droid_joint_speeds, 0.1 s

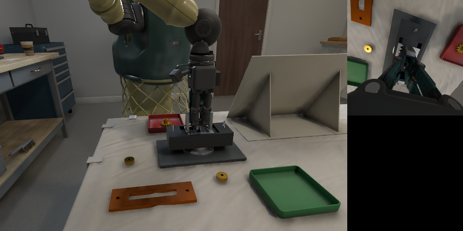R joints 123 38 38 111 -72 -55 -13, 697 -221 110, 0 0 -100, -92 38 0, 10. Torso joints 591. Base. Camera 1126 -552 334, -80 47 -37, 51 86 -1

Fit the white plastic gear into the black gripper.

[-0.02, -0.01, -0.02, 0.01, -0.02, 0.03, 0.02, 1.00, 0.000, 0.000, 0.000, 0.00]
